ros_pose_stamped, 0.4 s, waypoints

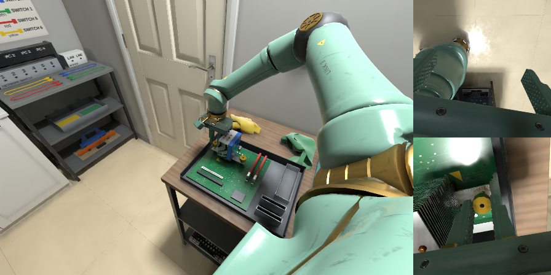R 466 -425 79, 0 0 -100, 97 23 0, 22. L 222 520 218, 1 0 -100, 100 0 1, 110. Base. Head -43 43. Camera 124 -57 566, 53 -50 -68, -68 -73 0
right_pose: {position: {x: 0.4660, y: -0.4253, z: 0.0790}, orientation: {x: -0.620, y: -0.785, z: 0.001, w: 0.000}}
right_gripper: {position: 0.0224}
left_pose: {position: {x: 0.2216, y: 0.5196, z: 0.2179}, orientation: {x: 0.706, y: 0.709, z: 0.003, w: 0.001}}
left_gripper: {position: 0.1100}
base: {forward: 0.0000, left: 0.0000, turn_left: 0.000}
head: {pan: -0.752, tilt: 0.749}

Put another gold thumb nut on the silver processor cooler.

right_pose: {position: {x: 0.4661, y: -0.4251, z: 0.0743}, orientation: {x: -0.619, y: -0.785, z: 0.001, w: 0.000}}
right_gripper: {position: 0.0000}
left_pose: {position: {x: 0.2215, y: 0.5195, z: 0.2179}, orientation: {x: 0.706, y: 0.709, z: 0.003, w: 0.001}}
